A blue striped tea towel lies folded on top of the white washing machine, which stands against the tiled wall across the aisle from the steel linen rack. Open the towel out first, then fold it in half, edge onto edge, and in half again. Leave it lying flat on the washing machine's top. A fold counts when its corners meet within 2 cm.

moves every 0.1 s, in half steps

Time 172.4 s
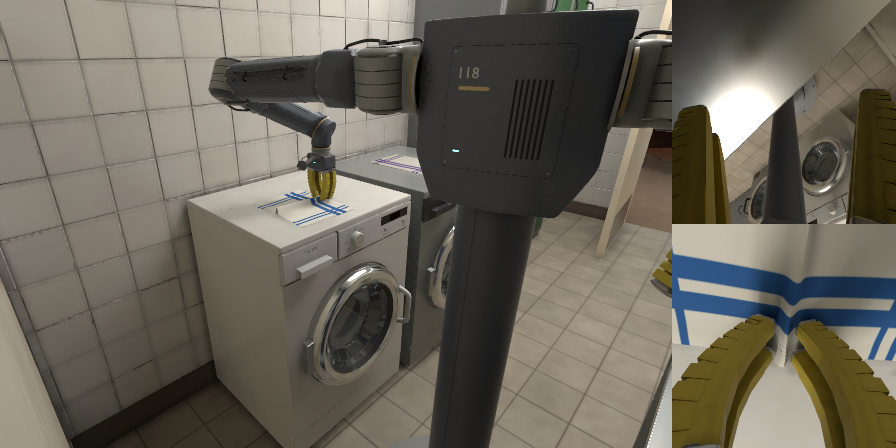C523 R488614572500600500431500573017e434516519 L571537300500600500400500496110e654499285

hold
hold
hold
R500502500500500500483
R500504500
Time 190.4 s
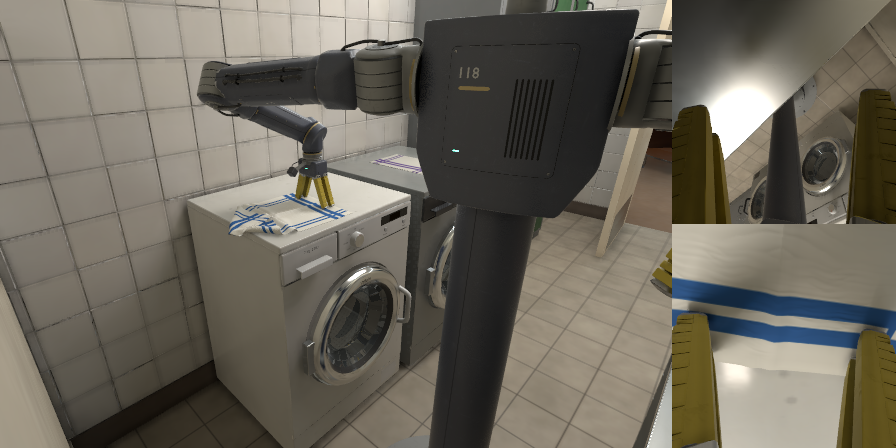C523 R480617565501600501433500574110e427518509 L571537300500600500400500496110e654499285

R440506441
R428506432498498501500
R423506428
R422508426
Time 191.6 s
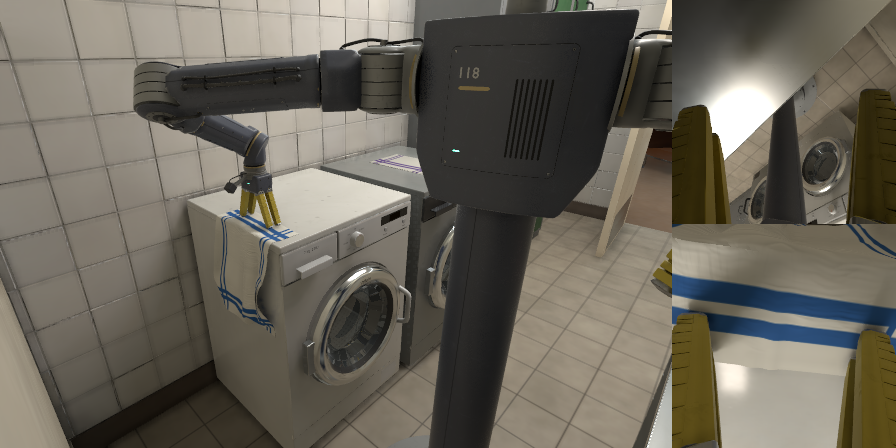C523 R441617527500600500430500572110e413517456 L571537300500600500400500496110e654499285

R523506522
R543506543
R561506560
R573506570
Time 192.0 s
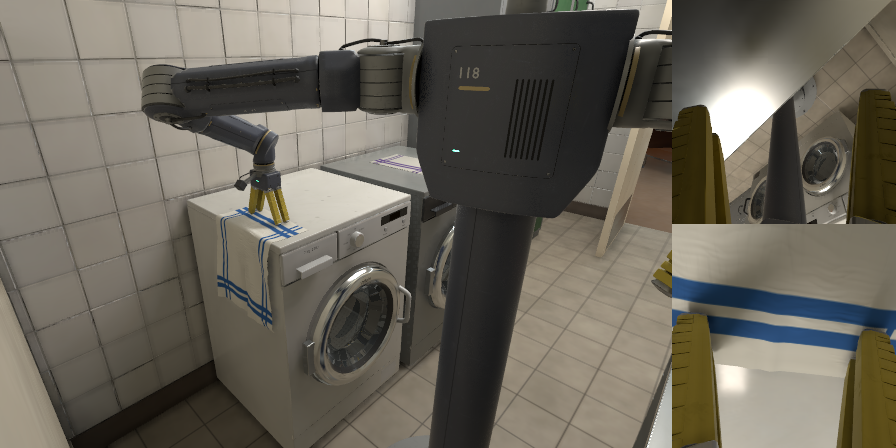C523 R449617535500600500430500572110e414519466 L571537300500600500400500496110e654499285

R579506576
R579506576
R580506578
R579506576500500500500
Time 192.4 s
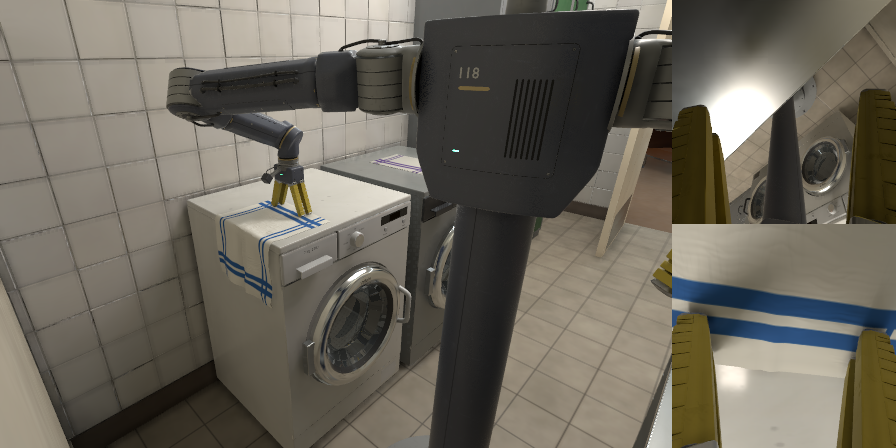C523 R465617550500600500430500572110e419520488 L571537300500600500400500496110e654499285

R579504576
R580504575
R581504577
R580504578
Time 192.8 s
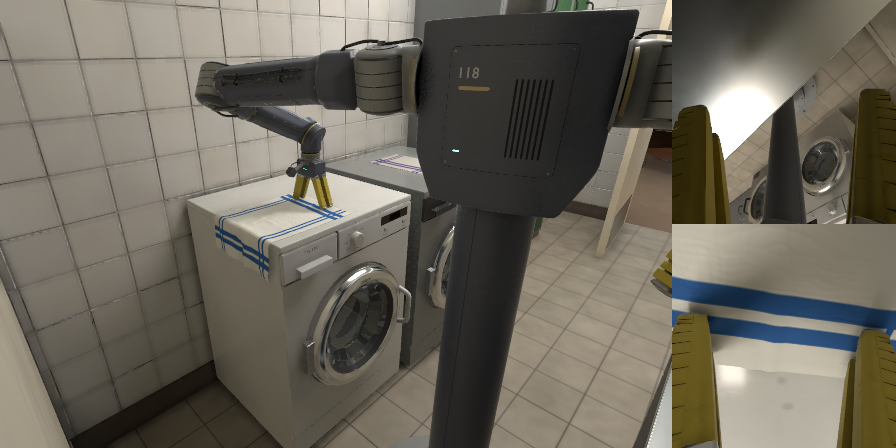C523 R482617566500600500430500572110e429517512 L571537300500600500400500496110e654499285

R579504576
R578504574
R573504570
R564504561
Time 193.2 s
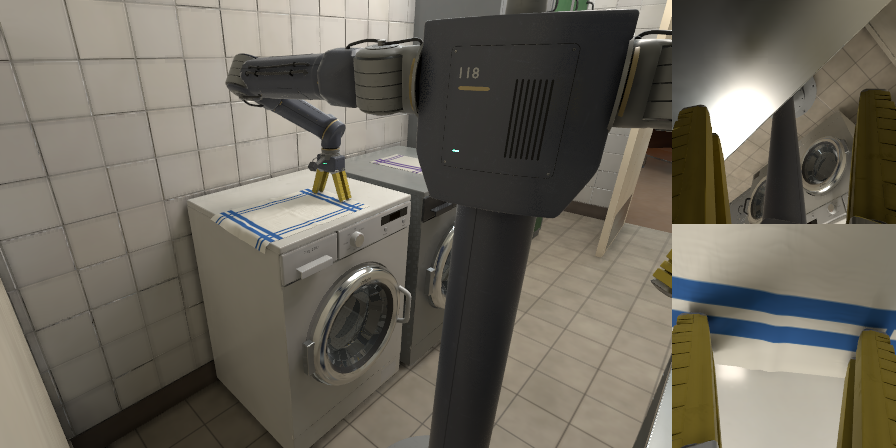C523 R498617582500600500430500572110e444513532 L571537300500600500400500496110e654499285

R548504544
R533506532
R518506517
hold
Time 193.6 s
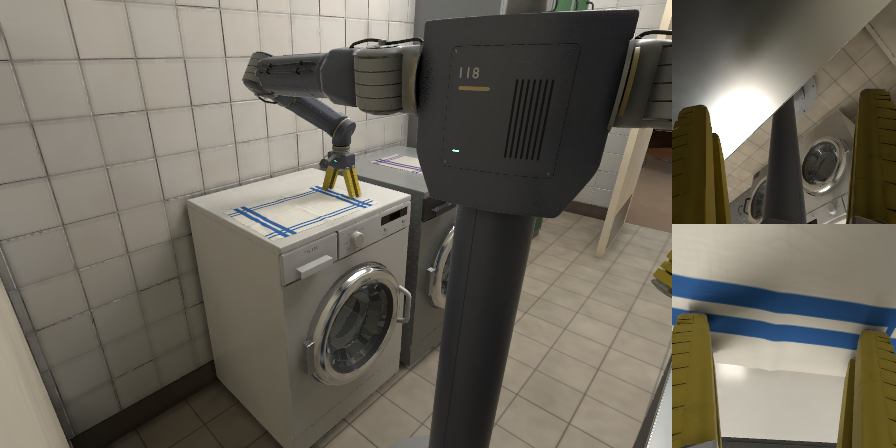C523 R505617589500600500430500572110e452513539 L571537300500600500400500496110e654499285

hold
R500492500
R500478500
R496454497e475502479
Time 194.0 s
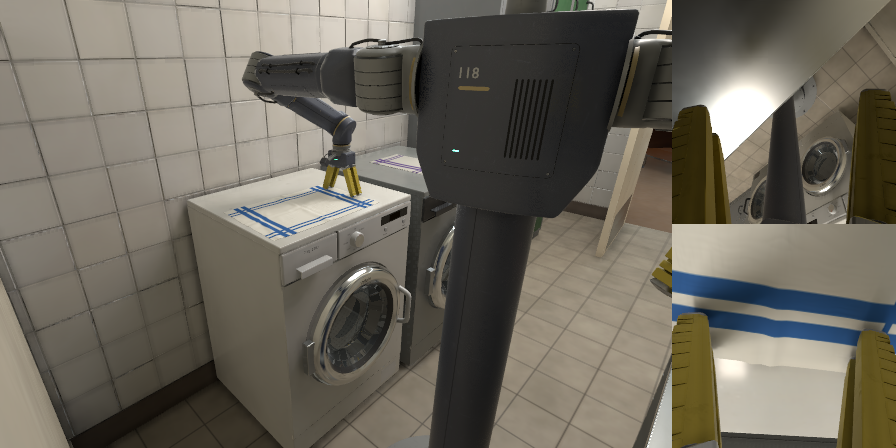C523 R505615589500600500430500572110e451512538 L571537300500600500400500496110e654499285

R491432491e464504467
R484418486e460498462
R485414485
R486432487
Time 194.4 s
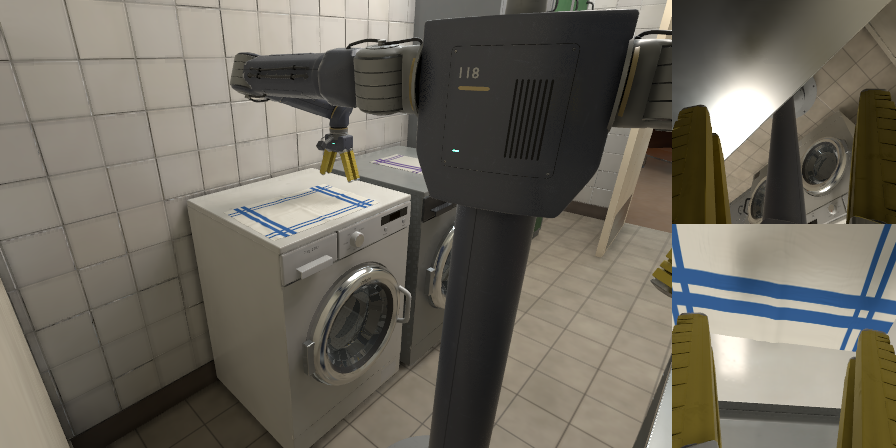C523 R503599587500600500430500572110e443512531 L571537300500600500400500496110e654499285

R491456491
R495478496
hold
hold
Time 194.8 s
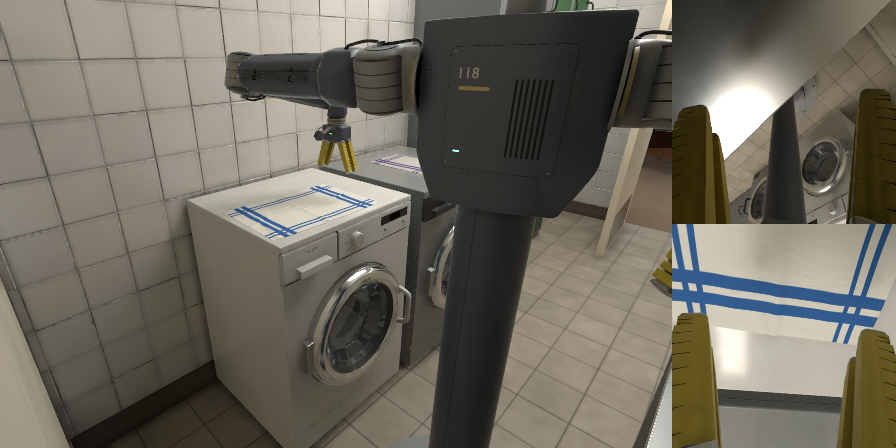C523 R501593585500600500430500572110e441511528 L571537300500600500400500496110e654499285

hold
R500502500500506500460
R503504501500512500460
R506508503500522500460
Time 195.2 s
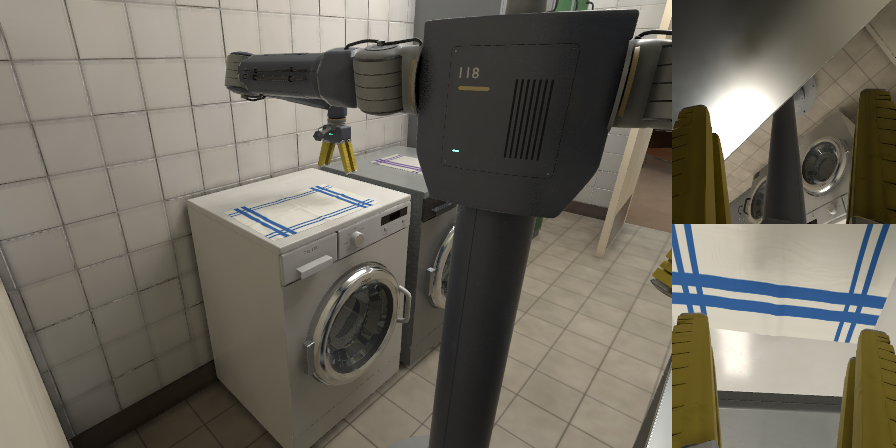C523 R502593586500600500433500575110e441511528 L571537300500600500400500496110e654499285

R509510504500530500500
R509510504500534500500
R507510505500536500460
R507512505500536500460
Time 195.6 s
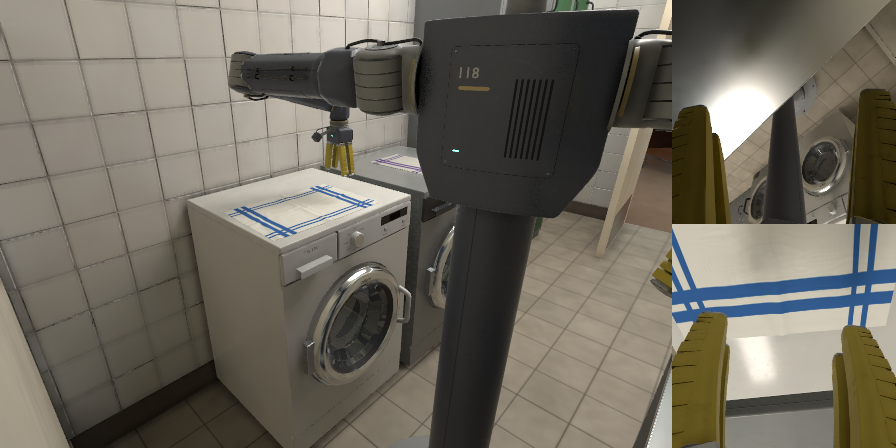C523 R504595587500600500453500589084e443511530 L571537300500600500400500496110e654499285

R509512504500536500460
R512512505500536500465
R512512505500538500500
R509512504500538500500
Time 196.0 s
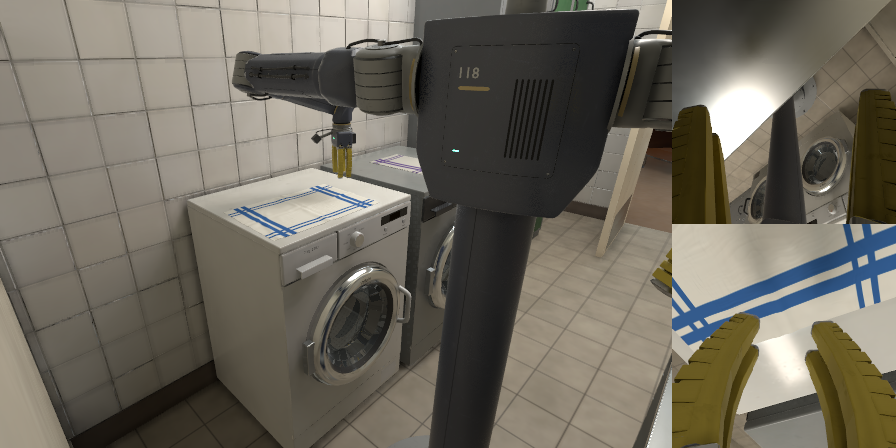C523 R505598588500600500476500597044e445511533 L571537300500600500400500496110e654499285

R509510504500536500500
R510510506502536499500
R510512506502536499500
R509512504500538500500
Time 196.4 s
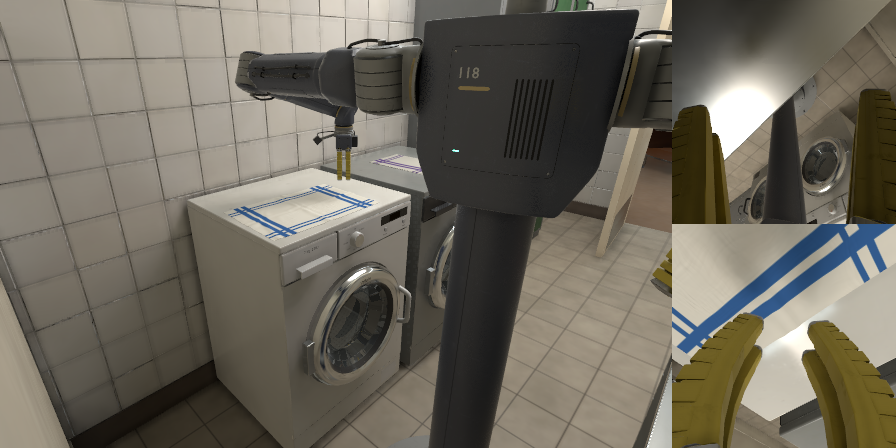C523 R508600589500600500507500600037e447511535 L571537300500600500400500496110e654499285

R510512506500538500500
R510512506500536500500
R509512504500536500500
R509510504500538500500e513494511
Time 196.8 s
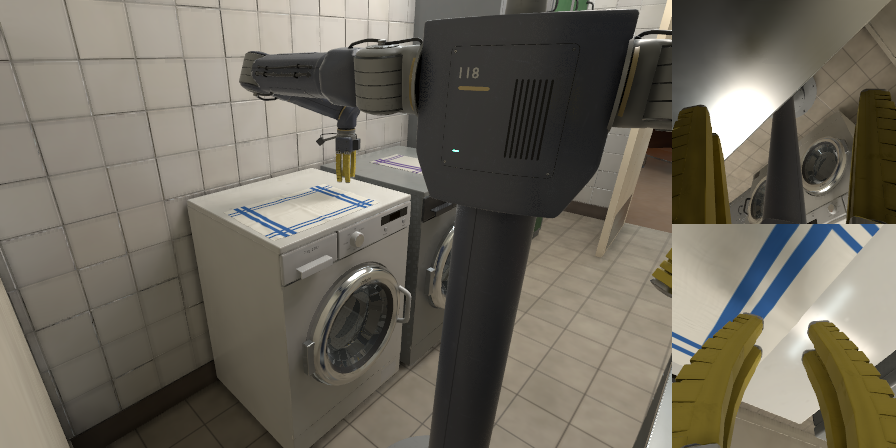C523 R510603590500600500530500595037e450512537 L571537300500600500400500496110e654499285

R509512504500536500500
R510510506500536500500
R509512504500536500500
R509512504500536500500
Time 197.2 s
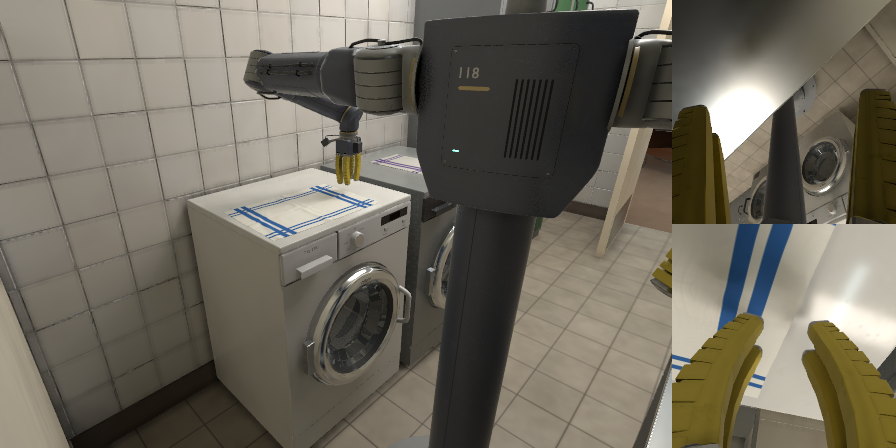C523 R512605591500600500558500581037e452511539 L571537300500600500400500496110e654499285

R509516504500534500500
R507524505500528500500
R505534502500520500500
R503538501500510500500
